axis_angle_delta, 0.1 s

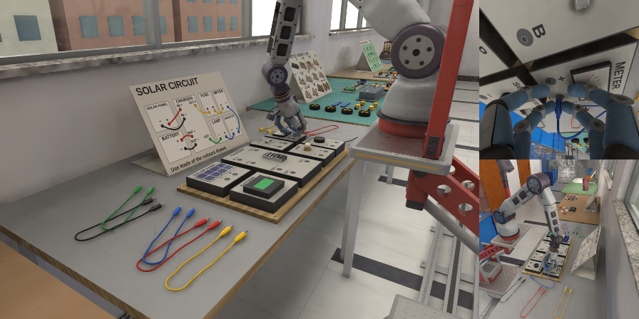R 635 -164 57, -18 -38 -91, 94 -32 -5, 23, tips 18 -20 130, 18 19 130, -18 10 144, -18 -12 145. Base. Camera 128 991 451, 51 -78 -37, -84 -54 -1

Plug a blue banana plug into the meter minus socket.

position: 0.0 0.0 -0.4; rotation: 0.96 0.09 -0.26 0.2; gripper: 2.3; thumb: 0.0 -0.1 0.0; index: 0.0 0.0 0.0; middle: 0.0 -0.8 -0.3; ring: 0.0 0.8 -0.3
